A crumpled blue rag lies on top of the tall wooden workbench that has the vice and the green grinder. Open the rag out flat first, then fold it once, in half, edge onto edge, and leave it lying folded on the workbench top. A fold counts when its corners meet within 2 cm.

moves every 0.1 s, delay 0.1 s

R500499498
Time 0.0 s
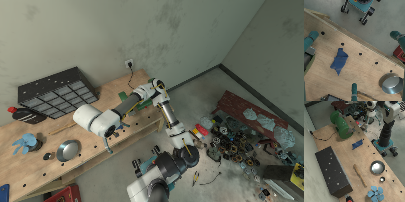C561 R446664283500600500415500448175t500404700i583548700m417548700e508627340

R497506504500505500500t500506500i495497500m505497500e509497504
R494516514500513500500t500512500i490494500m510494500e520489505
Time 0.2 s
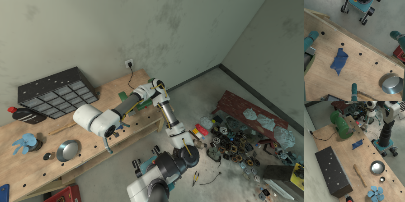C561 R446664283500600500415500448175t500404700i583548700m417548700e508627340

R490528526500523500500t500512500i490494500m510494500e530482506
R486538536500531500500t500511500i491495500m509495500e534480506
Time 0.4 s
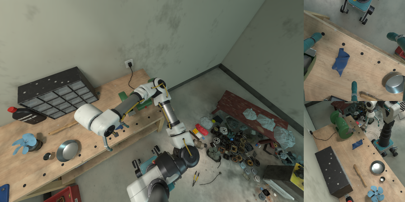C561 R445667286501600500411500454160t500414700i575543700m425543700e510626341

R484544542500536501500t500511500i490495500m510495500e530490507
R483547545500539501500t500511500i490495500m509495500
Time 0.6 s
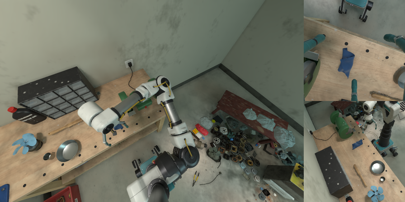C561 R443673292501600500404501470147t500421700i569540700m431540700e515623341

R483549546501540501500t500511500i491495500m509495500
R483549547501540501500t500511500i491494500m509494500
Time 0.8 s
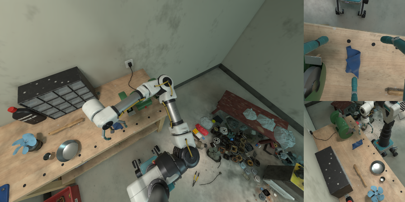C561 R440680299501600499400501492131t500428700i562536700m437536700e519622342

R483548545501539500500t500511500i491494500m509494500
R483547543501538501500t500511500i490494500m510494500
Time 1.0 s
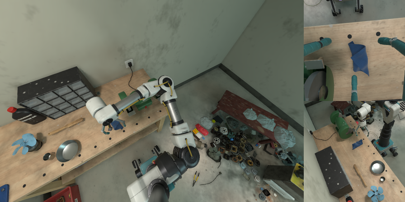C561 R437688306501600500401501514117t500436700i557533700m443533700e520625343

R485543539501535501500t500511500i490495500m510495500
R487537533501530501500t500511500i490495500m510495500
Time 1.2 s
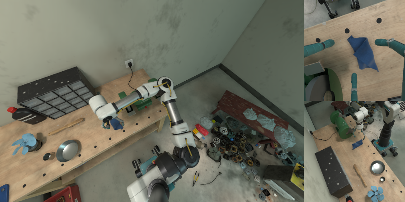C561 R435696313501600499406501534102t500444700i550529700m449529700e520628345

R491526524501522500500t500512500i490494500m510494500
R495515513t500512500i490494500m510494500
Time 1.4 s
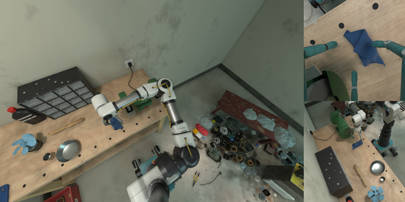C561 R433702319500600500413501549088t500451700i544526700m456526700e521632345

Rt500512500i490494500m510494500
R499502500t500512500i490494500m511494500
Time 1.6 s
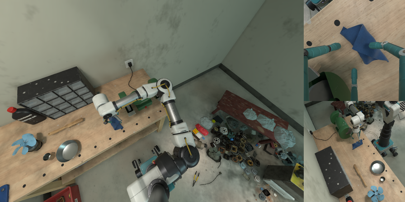C561 R432704321501600500416501555072t500460700i537522700m462522700e520634346

Rt500513500i489494500m511494500
R499499499500500501500t500513500i489494500m511494500
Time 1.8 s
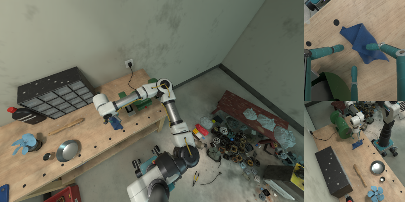C561 R432704321501600500417500555056t500468700i531518700m469518700e520634346

Rt500506500i490494500m510494500
Rt500504500i495497500m505497500
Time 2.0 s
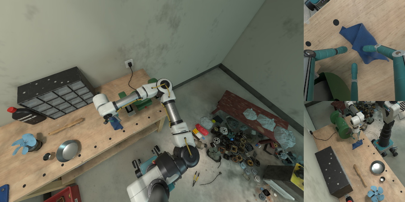C561 R432705322500600500417500555039t500476700i524514700m476514700e520634346

R500499498t500503499i498498499m502499499
Rt500501500i499499500m501499500
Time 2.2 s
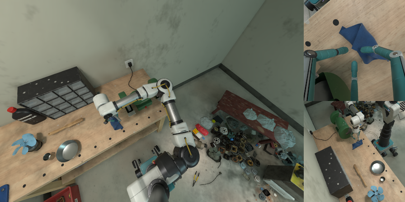C561 R432704322500600500417500555033t500478700i520512700m480512700e521634346

R500502498i499499500
R499513499m501499500e500505501
R498525499
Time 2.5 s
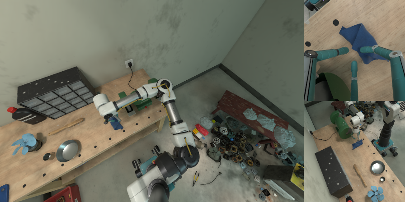C561 R432705321500600500417500555031t500478700i519511700m480511700e521634346

R498532499
R499533498
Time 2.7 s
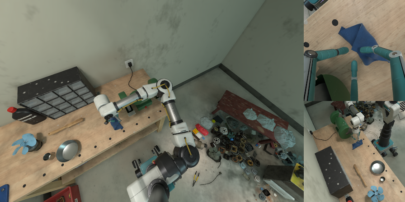C561 R432707322500600500417500555031t500478700i519511700m481511700e520635346

R499528498
R500523498
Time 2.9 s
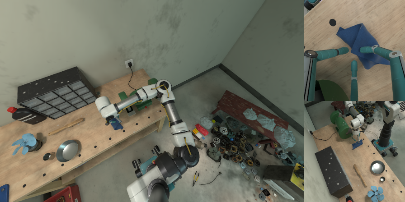C561 R431713322500600500417500555031t500478700i519511700m481511699e520638347

R499515499
hold
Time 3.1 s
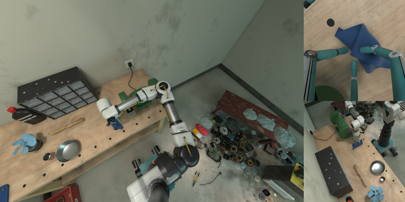C561 R431717321500600500417500555031t500478700i519511700m481511699e520641347

hold
hold
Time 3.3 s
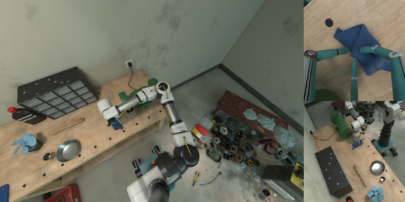C561 R431719321500600500417500555031t500478700i519511700m481511699e520642347

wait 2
R500499498
R500499497
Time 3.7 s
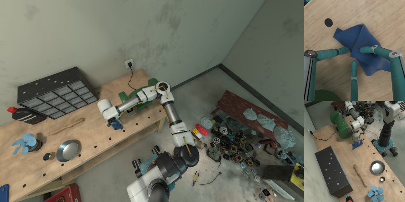C561 R431720322500600500417500555031t500478700i519511699m481511699e520642347

hold
hold
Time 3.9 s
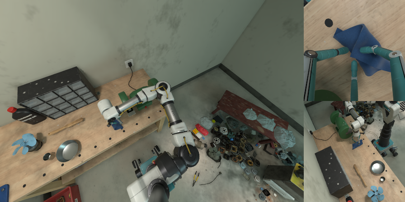C561 R431720321500600500417500555031t500478700i519511699m481511699e520642347

hold
Rt500504500i497499500m503499500
Rt500506500i496498500m504498500
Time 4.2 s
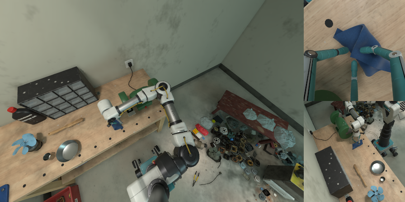C561 R431720321500600500417500555030t500478700i519511699m481511699e520642347

Rt500506500i496497500m504498500
Rt500506500i496497500m504498500
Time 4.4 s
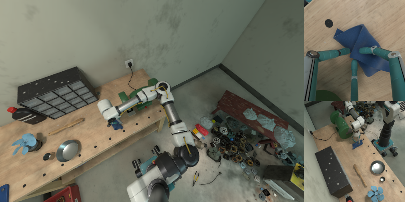C561 R431720321500600500417500555023t500483700i516510700m484509699e520642347

Rt500506500i496497500m504498500
Rt500506500i495497500m504498500
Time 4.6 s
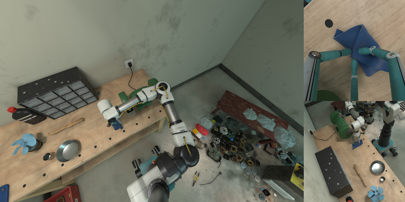C561 R431720321500600500417500555017t500487700i514508700m486508699e520642347

Rt500506500i495497500m504497500
Rt500506500i495497500m504497500
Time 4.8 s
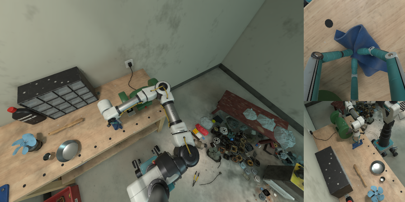C561 R431720321500600500417500555012t500490700i512507700m489507699e520642347

R500499499t500507499i495497499m504497500
Rt500507499i494496499m505497500
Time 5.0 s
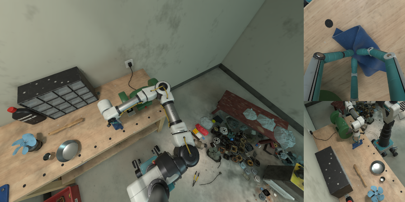C561 R431720321500600500417500555007t500493701i510506700m491505700e520642347

Rt500508499m505497499
Rt500503499m506496499
Ri499498499m507496499
hold
Rt500511496i491494496m509495496
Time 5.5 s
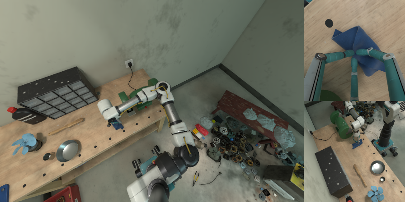C561 R431720321500600500417500555004t500494701i509506700m492505701e520642347

Rt500517494i483490493m516491492
R499495499t500522491i476486489m523486488
R499484499
R499470499
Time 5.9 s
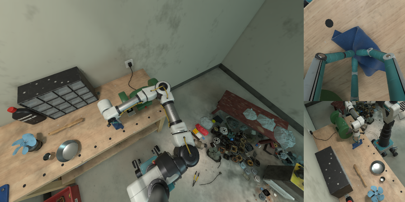C561 R431719321500600500417500555003t500495700i508506700m493505700e520642347

R499458499e501476496
R501450500
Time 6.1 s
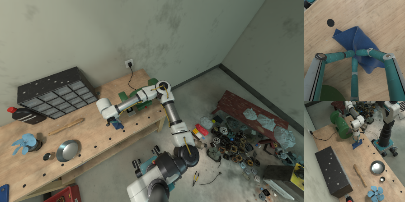C561 R431714321500600500417500555003t500495700i508506700m493505700e520640347

R503446502
R506443504
